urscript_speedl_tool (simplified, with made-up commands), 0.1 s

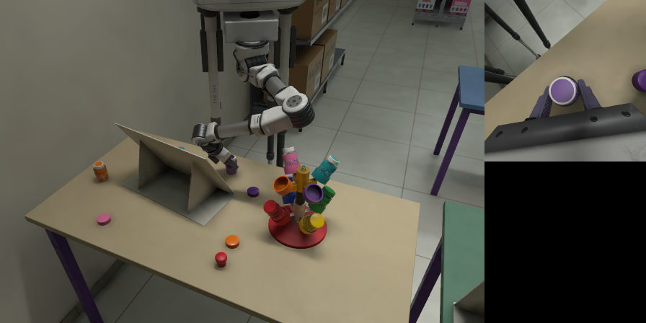R -58 880 1186, 45 83 34, 59 1 -81, 47. Base. Camera 926, -1 59 81, 100 2 0

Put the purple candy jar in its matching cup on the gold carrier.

speedl(in_tool([0.028, -0.001, -0.040, 0.00, 0.00, 0.00]), a=5)
rq_move(168)
set_base([0.000, 0.000, 0.00])
